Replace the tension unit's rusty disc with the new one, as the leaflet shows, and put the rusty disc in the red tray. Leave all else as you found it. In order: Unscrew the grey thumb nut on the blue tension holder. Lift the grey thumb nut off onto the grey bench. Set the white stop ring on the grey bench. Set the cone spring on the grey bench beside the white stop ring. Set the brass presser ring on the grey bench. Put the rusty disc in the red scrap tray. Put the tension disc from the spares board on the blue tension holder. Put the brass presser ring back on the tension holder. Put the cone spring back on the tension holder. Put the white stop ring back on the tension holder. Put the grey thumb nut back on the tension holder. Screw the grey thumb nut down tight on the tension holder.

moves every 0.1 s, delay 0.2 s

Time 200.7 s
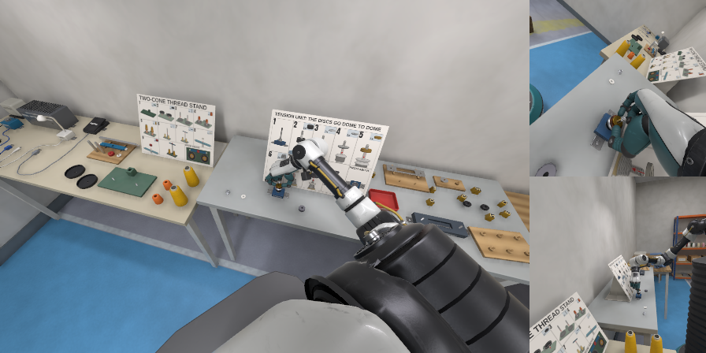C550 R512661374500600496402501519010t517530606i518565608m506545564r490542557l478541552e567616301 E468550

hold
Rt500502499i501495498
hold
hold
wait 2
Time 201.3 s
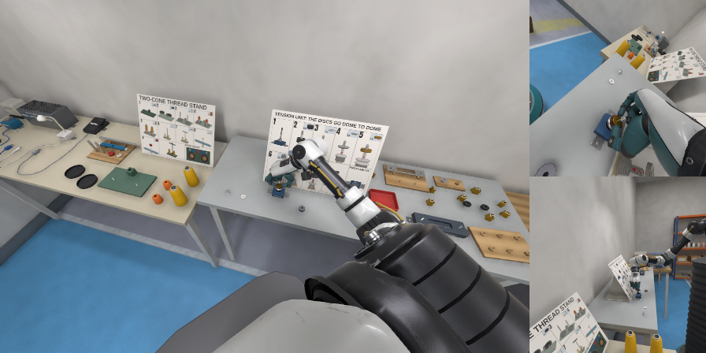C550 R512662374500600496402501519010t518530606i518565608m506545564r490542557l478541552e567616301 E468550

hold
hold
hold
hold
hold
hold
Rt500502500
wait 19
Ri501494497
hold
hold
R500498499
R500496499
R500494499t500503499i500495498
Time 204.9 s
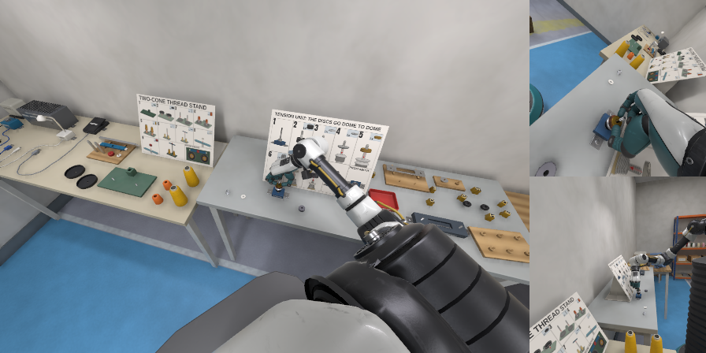C550 R512660374500600496402501519008t518531606i518562607m506545564r490542557l479541552e567616301 E468550

Ri501496498
hold
hold
hold
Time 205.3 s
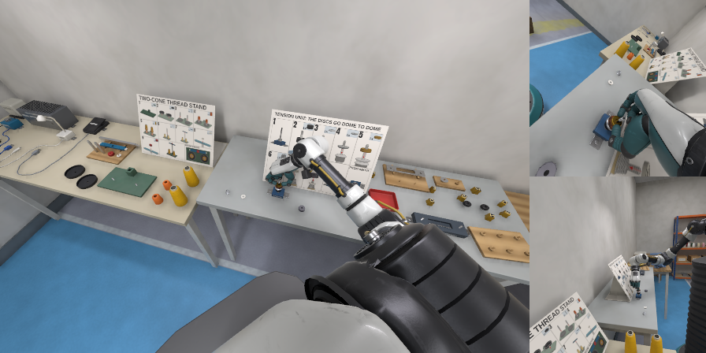C550 R512660374500600496402501519008t517531606i518563608m506545564r490542557l479541552e568615301 E468550

hold
R498498499
hold
hold
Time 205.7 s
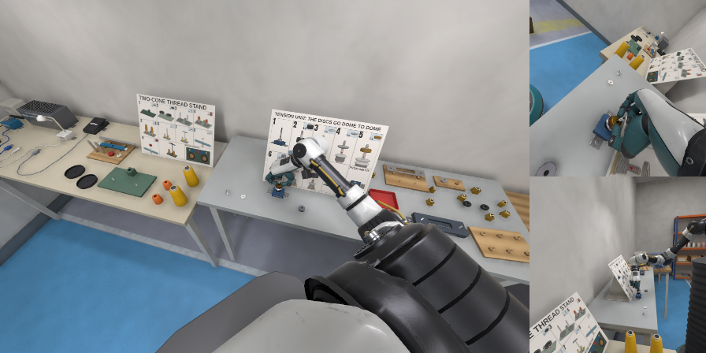C550 R512660374500600496402501519008t517531606i518563608m506545564r490542557l479541552e568615301 E468550

R499496499
R499494499
R499492499
R499492499
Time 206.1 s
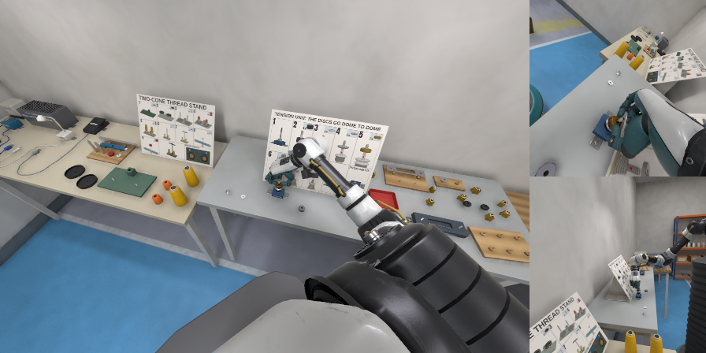C550 R511659374500600496402501519008t517531606i518562608m506545564r490542557l479541552e567615301 E468550

R498491499
R498491499
R498493499
hold
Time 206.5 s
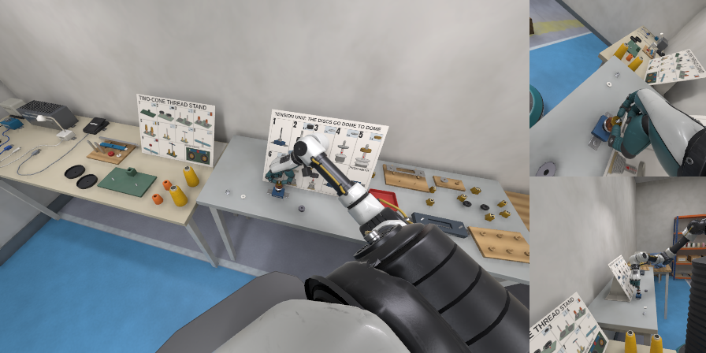C550 R511656374500600496402501519008t517531606i518562607m506545564r490542557l479541552e568614302 E468550

hold
hold
R498496499
R499493499
R499491499
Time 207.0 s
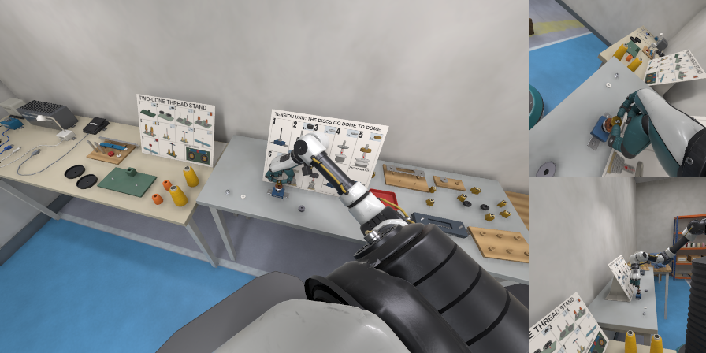C550 R511656374500600496402501519008t517531607i518562607m506545564r490542557l479541552e569614302 E468550

R499490499
R499490499
R499490499
R500492500
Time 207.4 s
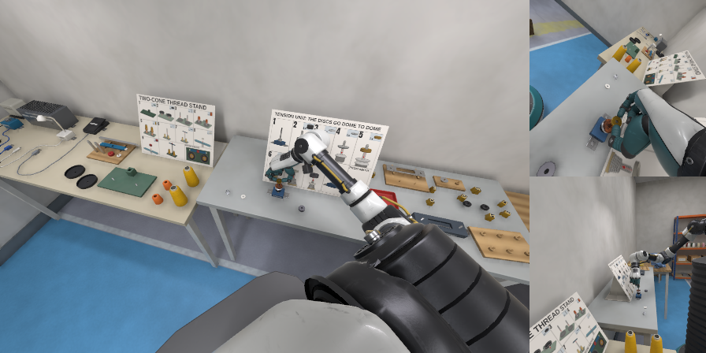C550 R511653374500600496402501519008t517531607i518562607m506545564r490542557l479541552e570613303 E468550

R500494500
R500494500
R499494499
R498494499
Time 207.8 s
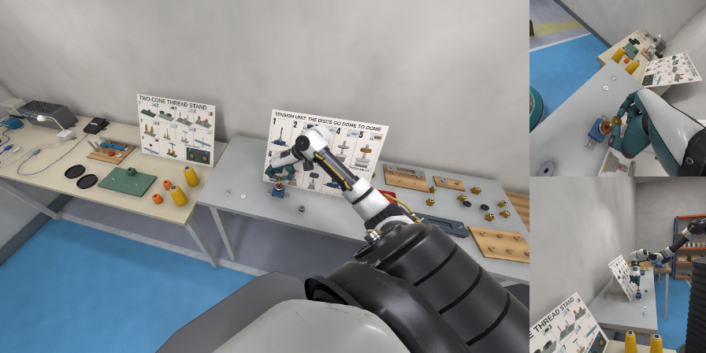C550 R511650374500600496402501519008t517531606i518562607m506545564r490542557l479541552e571612304 E468550

R498495499
R495497500
R491498501
R484499502
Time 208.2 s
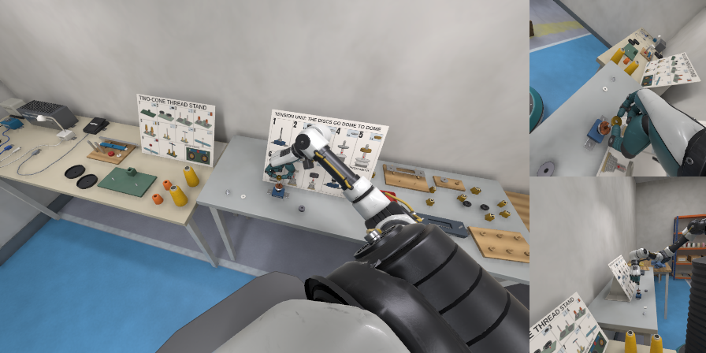C550 R511649374500600496402501519008t517531606i518562607m506545564r490542557l479541552e571611304 E468550

R478499503
R473500504
R470501505
R469501505
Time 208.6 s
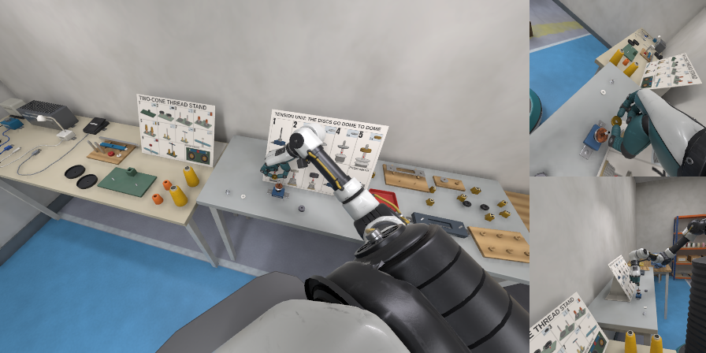C550 R506649375500600496402501519008t517531606i518562607m506545564r490542557l479541552e564615305 E468550

R470501504
R472503503501500500500t501504498
R473506503
R474509503
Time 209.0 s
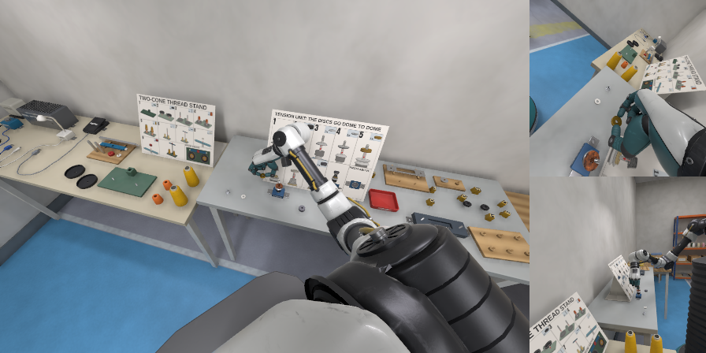C550 R494650378500600495402501519008t517531606i518562607m506545564r490542557l479541552e548620307 E468550

R473511503
R474514503
R475516502
R478517502
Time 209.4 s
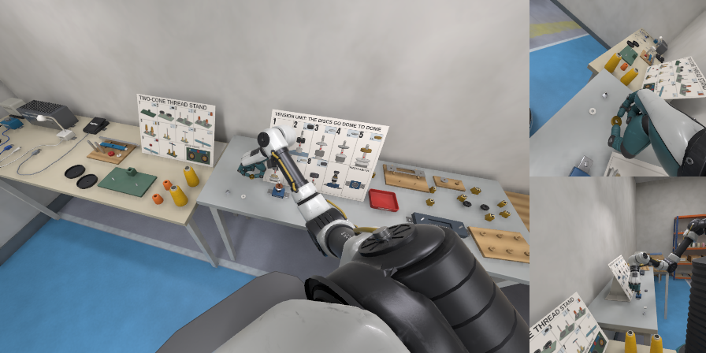C550 R484654380500600496402501519008t518531606i518562607m506545564r490542557l479541552e535622307 E468550

R481517502
R486516502
R489515501
R492515501
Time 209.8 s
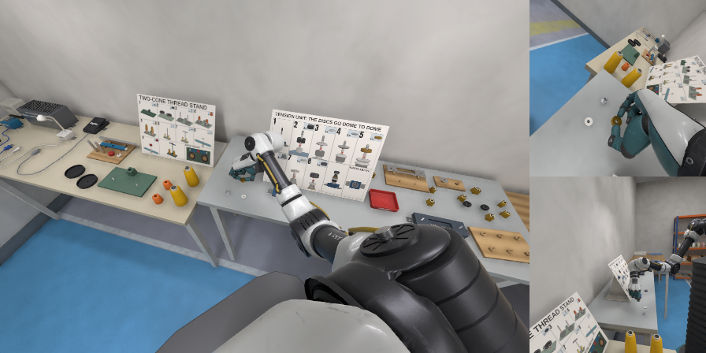C550 R475661381500600496402501519008t518531606i518562607m506545564r490542557l479541552e525622307 E468550

R493516501
R495515500
R496512500
R498508499
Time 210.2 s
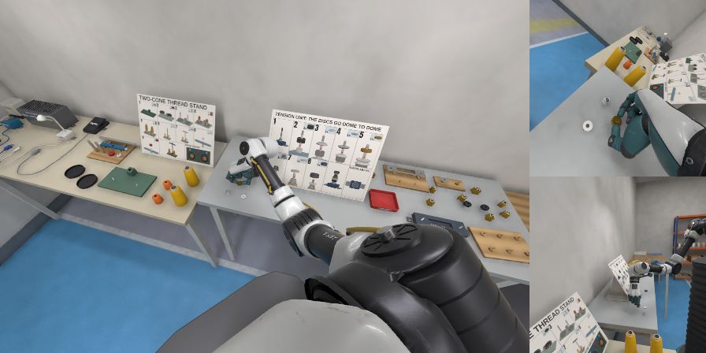C550 R472668382500600496402501519008t518531606i518562607m506545564r490542557l479541552e521622307 E468550

R499506499
R500504499
R500503499
R499501499
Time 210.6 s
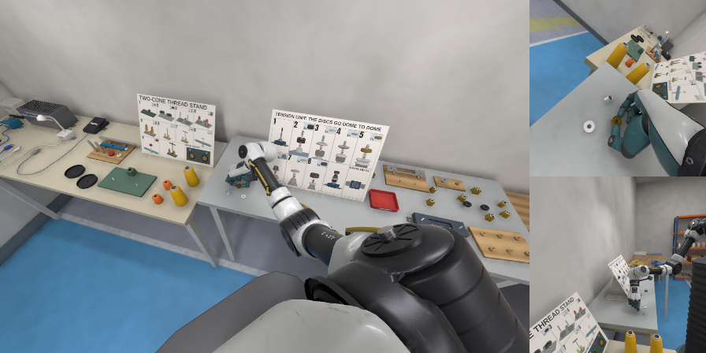C550 R471673383500600496402501519008t518531606i518562607m506545564r490542557l479541552e520622307 E468550

R499500499
hold
hold
hold
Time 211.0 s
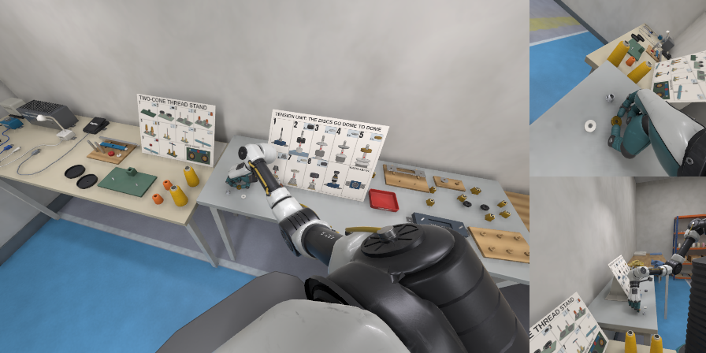C550 R470674383500600496402500519008t518531606i518562607m506545564r490542557l479541552e519621307 E468550

hold
hold
R501498498
hold
hold
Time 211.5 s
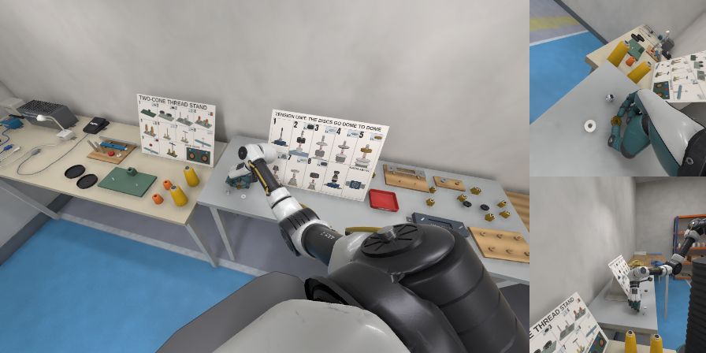C550 R471674383500600496402500519008t518531606i518562607m506545564r490542557l479541552e519621307 E468550

hold
Rt500502499i500498499
Rt501500500i500499500
Rt500498500i500502500
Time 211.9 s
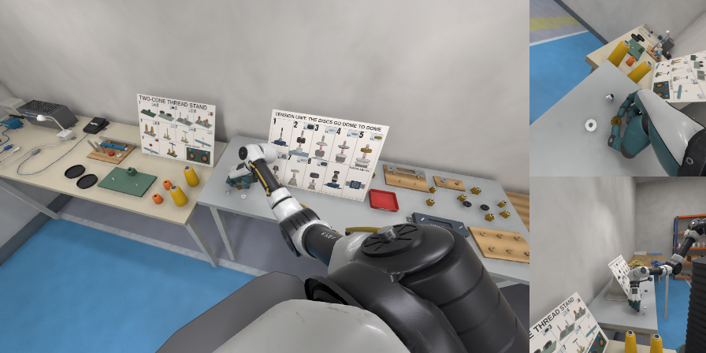C550 R471674383500600496402501519008t518531606i518562607m506545564r490542557l479541552e520622307 E468550

Rt500495502i500505500
Rt499492502i499508500m500499502r500499502l500499502
Rt499494500m500499505r500499505l500499504
Rm500500506r500499506l500498505
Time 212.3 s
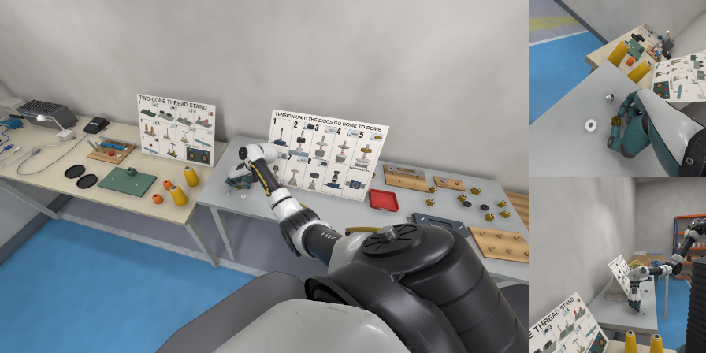C550 R471674383500600496402501519013t518528607i518566607m506545564r490542557l479541552e520622307 E468550

Rm500500506r500499506l500499504
Rm500500505l500499503
hold
Rr500500501
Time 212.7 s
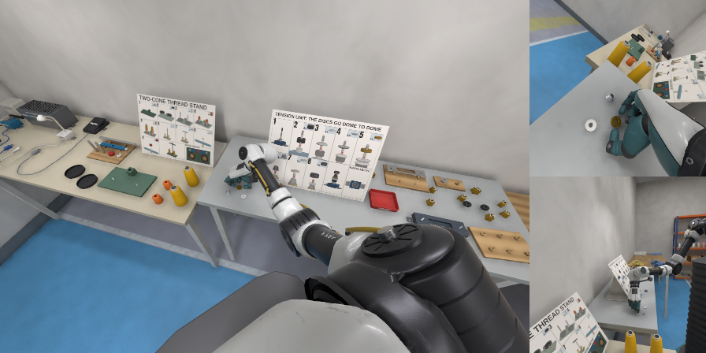C550 R471674383500600496402501519019t517523607i517570608m506544571r490540564l479539558e520622307 E468550

Rm500500501l500500501
hold
R500498499
R500494499
R500490499
R500487498
R500486498t500499500i500501500
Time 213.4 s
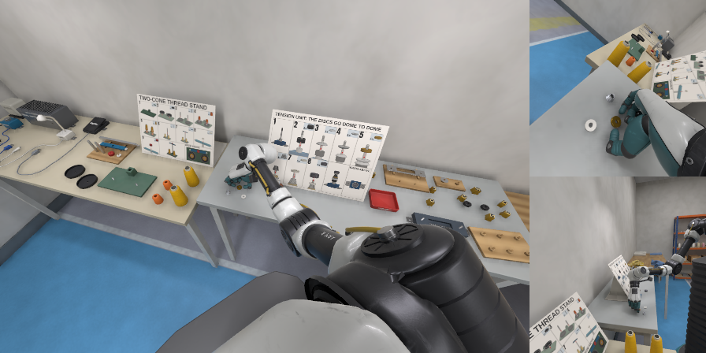C550 R471674383500600496402501519019t517523607i517571608m506544574r490540566l479539560e520622307 E468550

R500484499
R501482499t499499500i499502500
R503480499500499500500
R506479498t499498500i499502500
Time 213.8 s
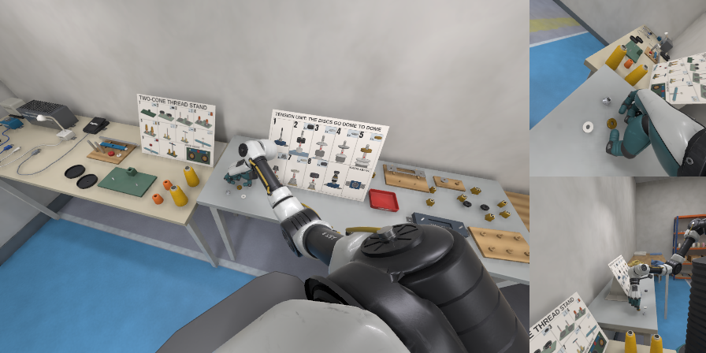C550 R471669383500600496402501519020t517522607i517571608m506544574r490540566l479539560e520622307 E468550

R509478496501498500500
R513478495502498500500t500497500i500503500
R517477493502497499500
R519477493501497499500t500496500i500504500
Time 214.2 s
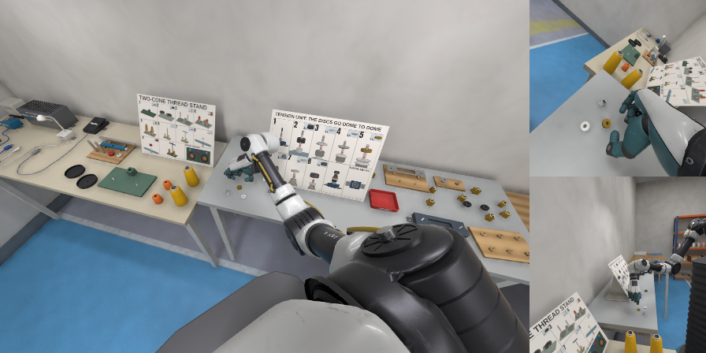C550 R473661382500600497402500518023t516520607i516573608m506544574r490540566l479539560e523622308 E468550

R519478494501497500500
R520480494501497500500t499496502i499503502
R521483495501498500500i499502502
R522485495t499496504i499504505
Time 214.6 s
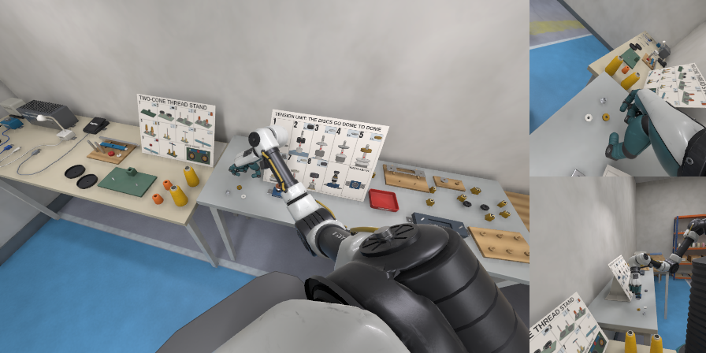C550 R480653380501600499401501514029t516517607i516577608m506544574r490540566l479539560e531622308 E468550

R522488495t499497504
R521490494t500496505i500505507
R520491494t500497505
R519492494t500497505i500503506
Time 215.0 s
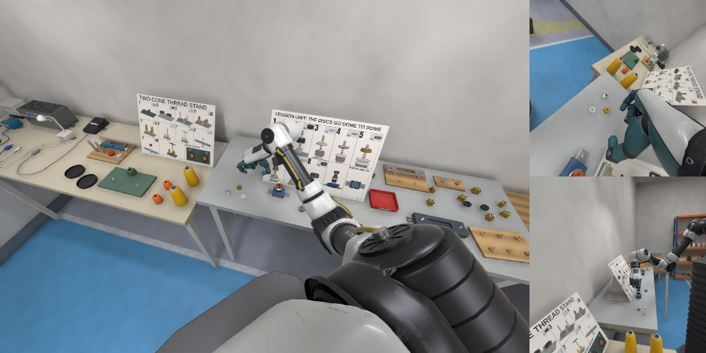C550 R489647379501600501401501512035t515512611i515582613m506544574r490540566l479539560e542621308 E468550

R519493495t500497506i500502504
R518495495t500497505i500503505
R516496496t500497505i500503504
R512497496
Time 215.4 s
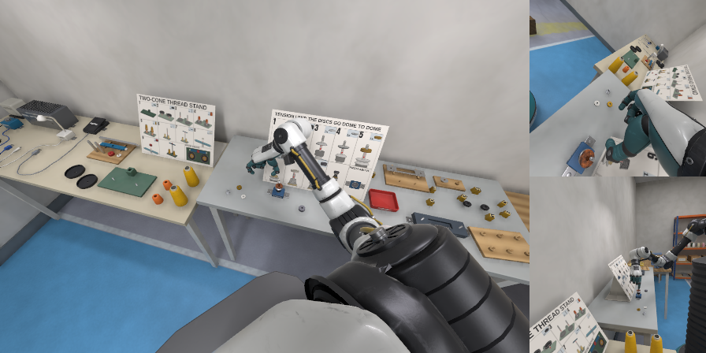C550 R497644376501600500401501512042t515508617i515586620m506544574r490540566l479539560e553618307 E468550

R506498497t500499502
R501498498t500499501
hold
hold
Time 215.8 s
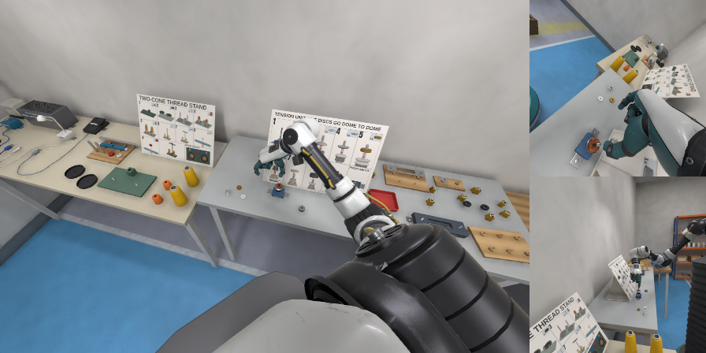C550 R502644375501600500401500512046t515505623i515590624m506544574r490540566l479539560e561616307 E468550

hold
hold
R500499500
hold
hold
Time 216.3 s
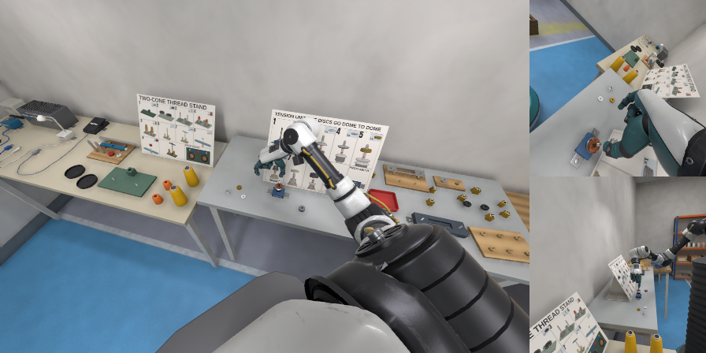C550 R502644375501600500401500512047t515504623i515590624m506544574r490540566l479539560e561616307 E468550

hold
Ri500501501m500500501
Rt500496501i502505502m499501512
Rt500490501i505508502m498513534
Rt500486500i506513500m499544547
Rt500488499i507510499m501557537
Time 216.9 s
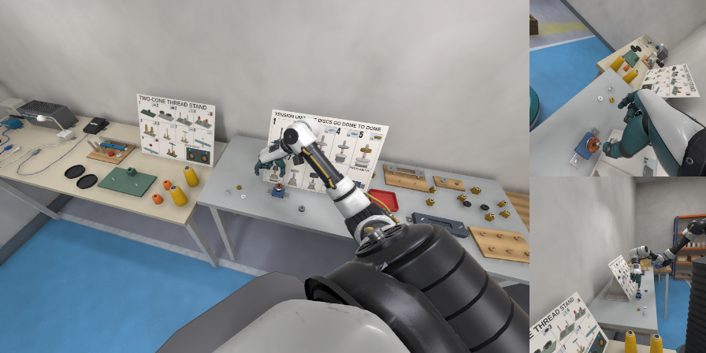C550 R502644375501600500401500512052t515502624i516593625m506544582r490540566l479539560e561616307 E468550

Ri504507499m502541516
Rm502525501
hold
hold
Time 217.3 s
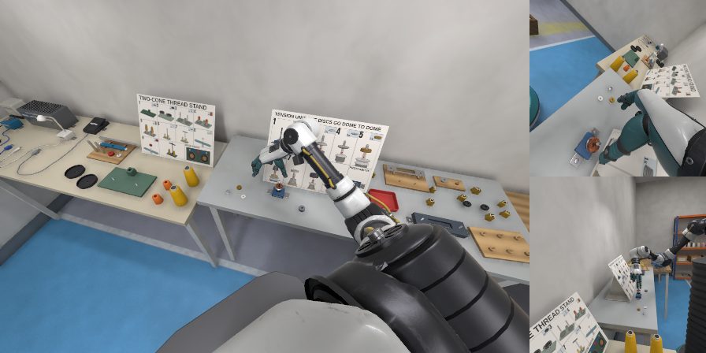C550 R502644375501600500401501512096t515488623i523605624m506598626r490540566l479539560e561616307 E468550

hold
hold
R507499498t500507501i500495500m500494500
R514500496t500510501i500489500m500488500
R519502495t500515501i501489500m500487500
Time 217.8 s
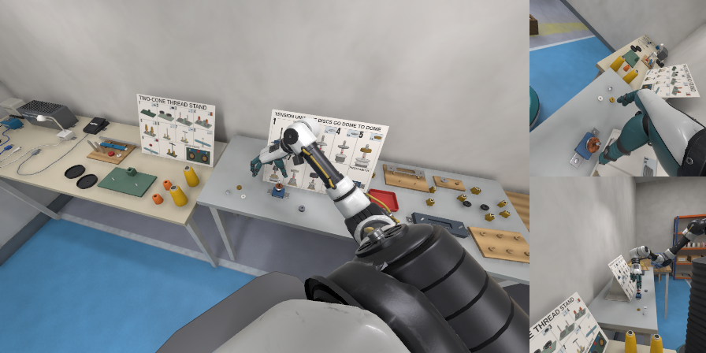C550 R502644375501600500401500512096t515488623i523605625m507606625r490540566l479539560e561616307 E468550

R519504494t500513500m500487500
R515506495t500512500i500491499m500488500
R510508497t500503500i500498500m500498500
R504511498t500508500i500494500m500496500r500500498l500500498
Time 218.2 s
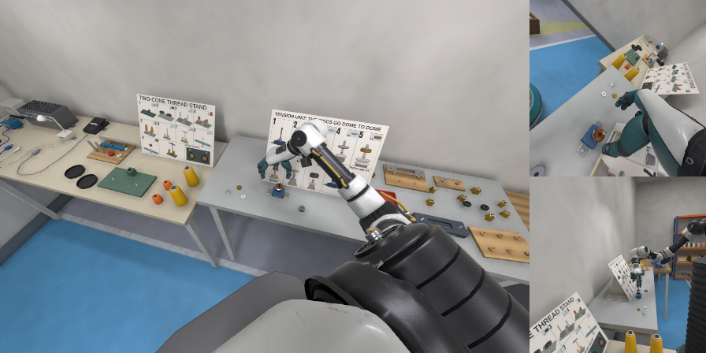C550 R509645374501600500401501512074t515503624i524592625m507592625r490540566l479539560e570611305 E468550

R502514498t500505500i500494500m500495500r500500501l501500500
R500514498i500489500m500490500r500500501
R499512499t500504500i500495500m500495500l500500501
R499510500t500504500i500495500m500495500
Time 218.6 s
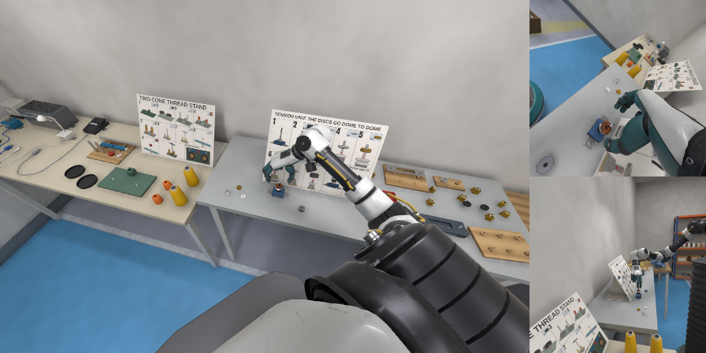C550 R512650373501600500401500512058t515512624i524585625m507585625r490540565l479539559e573611303 E468550

R499508500
R499505499i500498500m500498500
R499503499t500506500i500496500m500497500r500500497l500500498
Rt500502500i500499500m500499500r499500500l500500499
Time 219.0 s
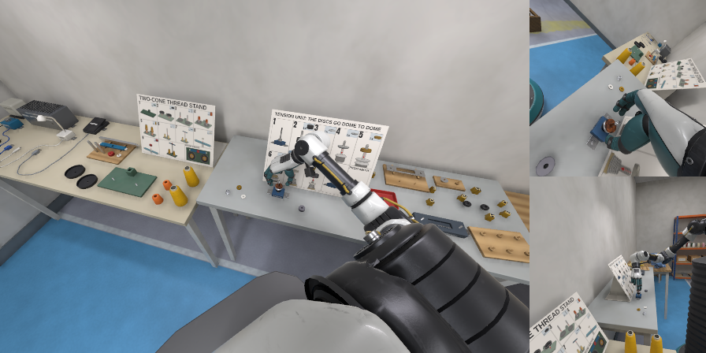C550 R512655373500600500401500512046t515516624i524577625m507577625r490540566l479539560e571613302 E468550

Rt500499500m500501500r500500501l500500501
Rt500498500i500502500m500501500l500500501
Rl500500501
hold
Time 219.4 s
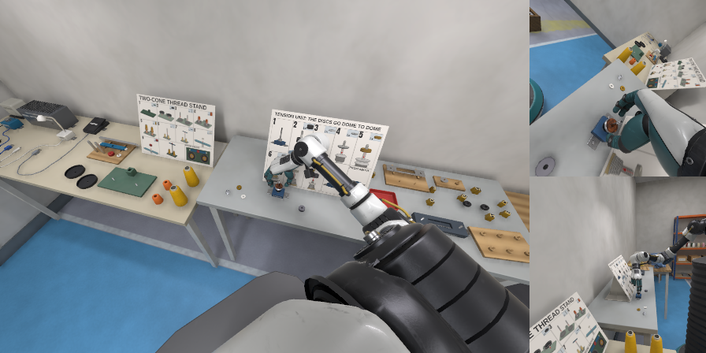C550 R511656373501600500401500512043t515518624i524575625m507576625r490540566l479539559e570614302 E468550

R499500500
R499502500
R499504500
R499505501
R499505501
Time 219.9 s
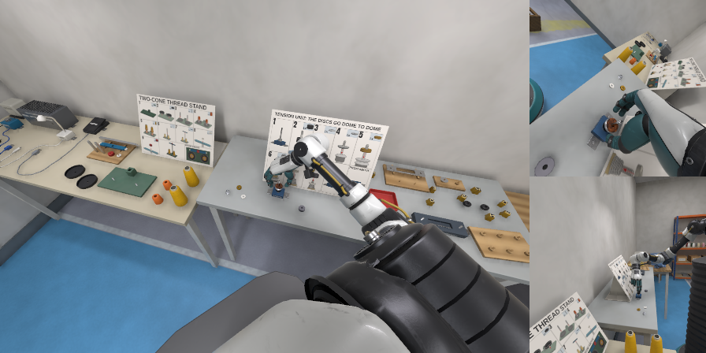C550 R511657373501600500401501512044t515517624i524576625m507576625r490540566l479539560e570614302 E468550

R500505500
R500503500
hold
hold
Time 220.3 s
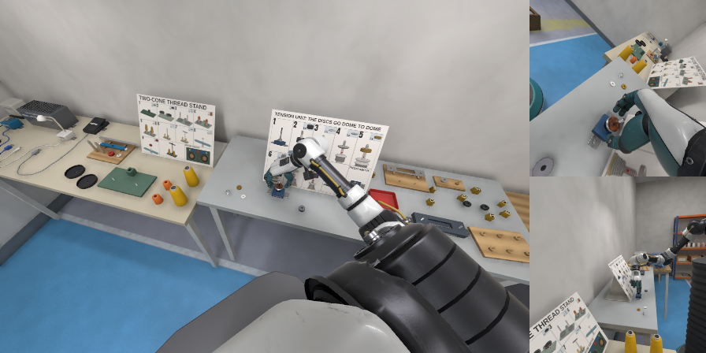C550 R512659374501600500401500512044t515517624i524576625m507576625r490540566l479539560e568615301 E468550

hold
Rt500505500i500495500m500495500
hold
Rt500505500i500495500m500495500
Rt500504500i500495500m500495500
Rt500504500i500495500m500495500
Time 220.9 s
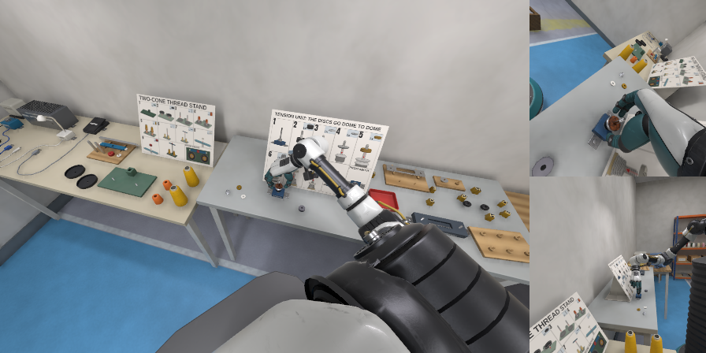C550 R512659374501600500401501512037t515521624i524573625m506573625r490540566l479539560e568615301 E468550

Rt500504500i500495500m500495500
Rt500504500i500495500m500495500
Rt500505500i500495500m500495500
Rt500501500i500499500m500499500
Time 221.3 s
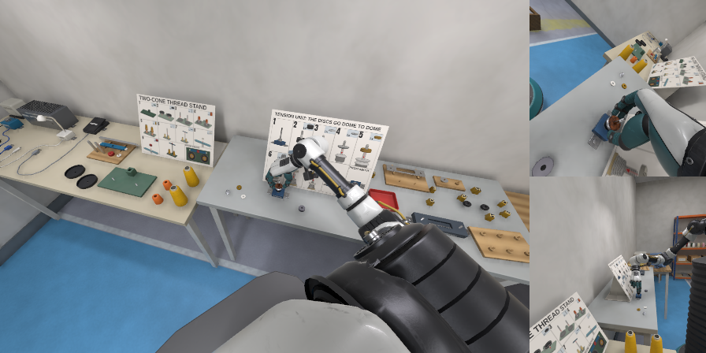C550 R512659374501600500401500512027t515525624i524567625m506567625r490540566l479539560e568615301 E468550

Rt500505498i499498499m500499499r500500499l500500499
Rt501509498i499497499m500498499r500500497l500500497
Rt501510497m500497498l501500497
Rt501510498i500495499m500496499r500500497
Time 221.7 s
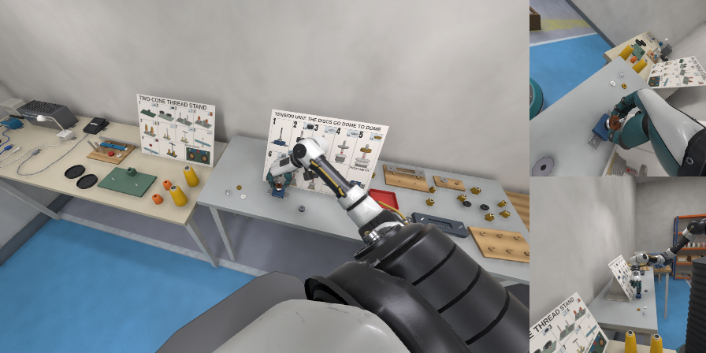C550 R512659374501600500401501512023t515526625i524565625m507564625r490540566l479539560e568615301 E468550

Rt500508498i500496499r500500497l501501497
Rt500506499i500497499m500498499r500500497
Rr500500497
Rr500500497l500500498
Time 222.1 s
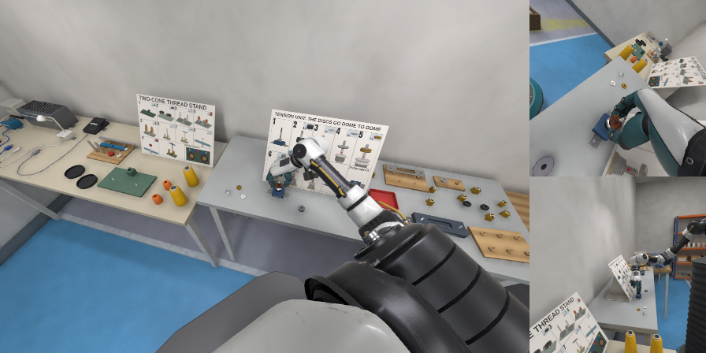C550 R512659374501600500401501512020t515528624i524563625m507563625r490540563l479539556e568615301 E468550

Rr500501498
hold
R499497499r499501499l500501499
R499496499
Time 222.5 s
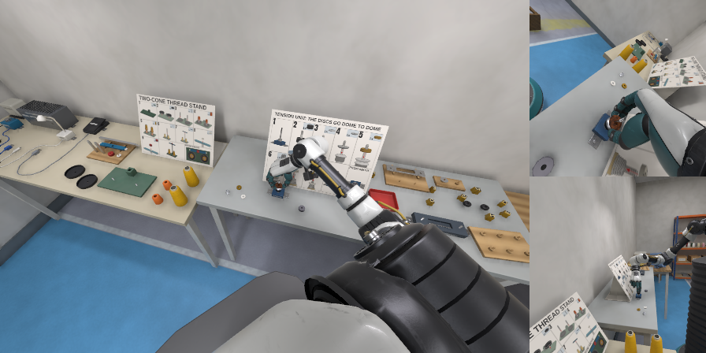C550 R512659374501600500401500512020t515527624i524563625m507563624r491540559l479540553e568615301 E468550

R499495499
R499494499i500499500r500501499
R499492499
R500491500t502509498i500498499m499497499r500501499l500501499
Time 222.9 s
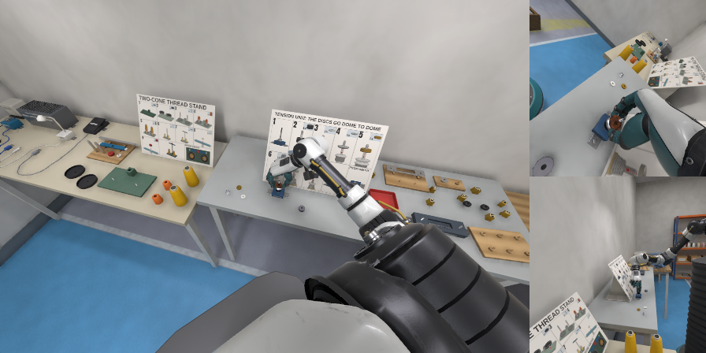C550 R512659374500600500401500512021t515527624i524563625m507563624r490541558l479541552e568615301 E468550

R499490500t502510498i499497499r500501499
R499490500
R498489499t501509498i499497500m500498500r500501499
R497488499m500497500
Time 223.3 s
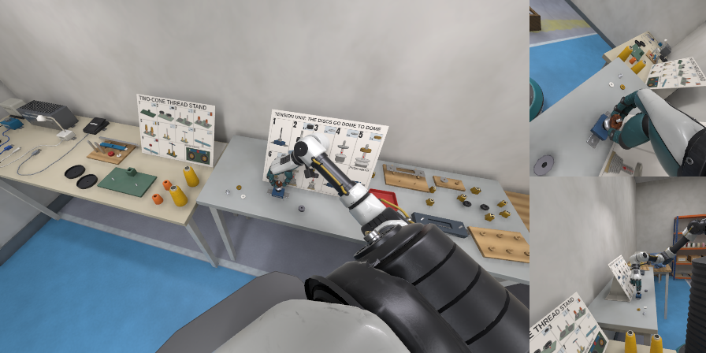C550 R512656374501600500401501512018t515529624i524562624m506562624r490542557l479542552e569614302 E468550

R497488499t500509498
R499489500i500498500
R500489500t499499500i501500500
R500489500i500499500r500499501l500499501
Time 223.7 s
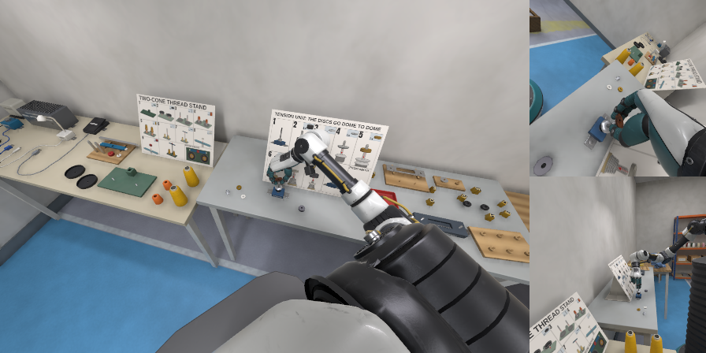C550 R511652374501600500401500512008t516537622i523559624m506559624r490543557l478542551e571613303 E468550

R500489499t500499500
R499489499r500499502l500499502
R499489499t500499502i501498501m501498502r500498509l501498508
R499489499
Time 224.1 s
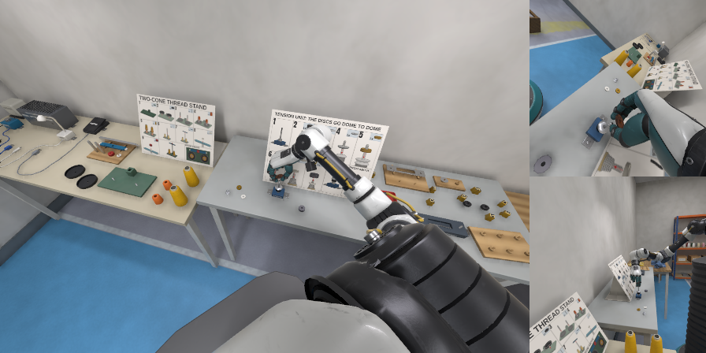C550 R512648374500600500401500512008t515536622i523558625m506558624r490542557l478541552e572610304 E468550

Rt500501502i501497501m500497501
Rt500504501i500494500m500494500
Rt500506500i500494500m500494500
Rt500507499
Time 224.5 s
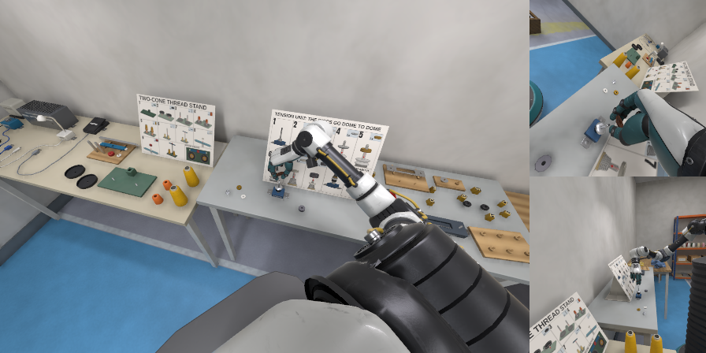C550 R512645374501600500401501512007t515535625i524557626m507557626r490540566l479539560e574609305 E468550

Ri499496499m500498499
Rt500508497i498495498m499496498r500500498l500500498
Rt501510497i498495498m499495497r500500497l500500497
R501498498t501510496i499495498m499495497r500500497
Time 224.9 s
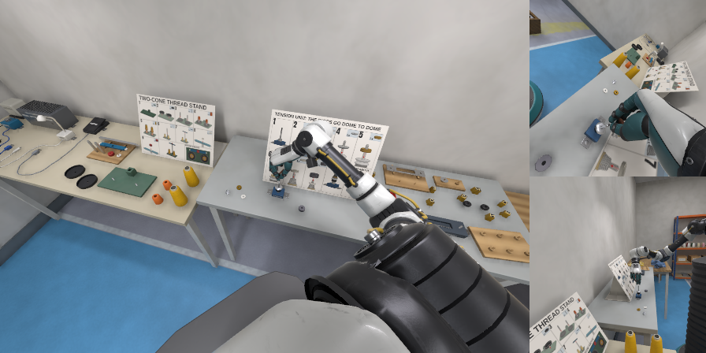C550 R512645374501600500401500512000t515541625i524551626m507551626r490540566l479539560e574609305 E468550

R503498498501500500500t501510497r500500497l501500497
R504498497r500500497
R505498497t501509497r500500497l501501498
R505498497501500500500r500500497l500500498
